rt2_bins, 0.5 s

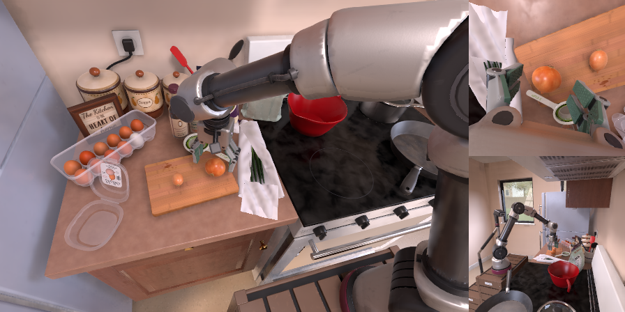R 694 233 83, 1 0 -100, 50 87 1, 90. Camera 291 320 584, 61 -22 -76, -25 -96 7

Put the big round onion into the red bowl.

0 129 128 99 128 128 128 50
